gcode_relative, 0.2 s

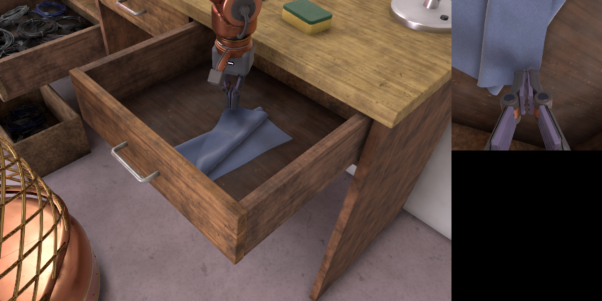R 162 -659 671, 2 -1 -100, 26 97 0, 1. Camera -506 -659 1188, 71 1 -71, 3 -100 2

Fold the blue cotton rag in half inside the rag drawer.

G91 G1 X0.0 Y0.0 Z0.0 A0.0 B0.0 C0.0 S0.3
